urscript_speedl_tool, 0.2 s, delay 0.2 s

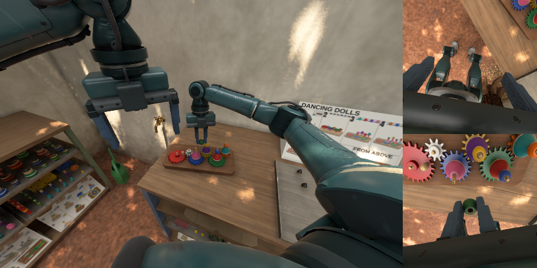R 0 378 432, 3 98 -20, 99 -1 13, 22. L -112 173 217, 0 100 0, 92 0 39, 110. Base. Camera 549, 0 62 78, 100 0 0

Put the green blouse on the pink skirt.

speedl(in_tool([0.034, -0.030, 0.050, 0.02, 0.03, -0.01]), a=5) # right
rq_move(221) # right
speedl(in_tool([0.000, 0.000, 0.000, 0.00, 0.00, 0.00]), a=5) # left
rq_move(0) # left
set_base([0.000, 0.000, 0.00])
